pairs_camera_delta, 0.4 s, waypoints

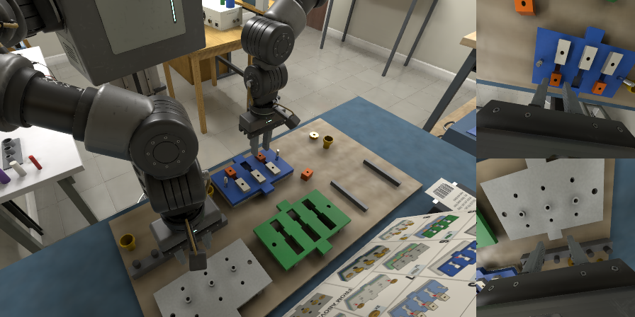R -86 180 509, 1 70 71, -82 41 -40, 44. L 60 -28 708, 1 71 71, -83 40 -39, 28. Camera 554, -1 -71 -71

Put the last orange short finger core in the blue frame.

R: position x=+0 y=+0 z=+0 | L: position x=+33 y=-10 z=-28 rotation rx=+0.5 ry=+14.3 rz=+14.0 grip=+7
